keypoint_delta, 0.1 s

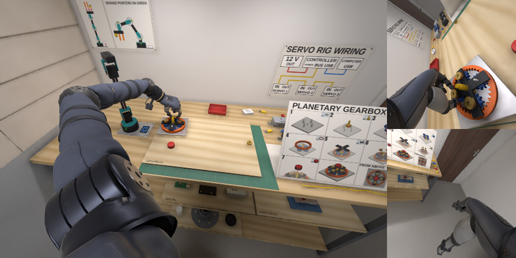R 534 278 -218, 0 100 0, 79 0 62, 96, tips 15 -12 123, 21 106 124, 4 106 125, -13 107 122, -28 104 102. L -106 490 698, 0 96 27, -100 0 -2, 12, tips 12 -29 124, 15 -68 125, 7 -44 74, -10 -41 66, -22 -39 59. Base. Head 52 40. Camera 546, 0 64 77, 100 0 0

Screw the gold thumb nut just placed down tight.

R500500500 L508500500488501491477501506t503498500i500500500m500500499r500500500l500500499
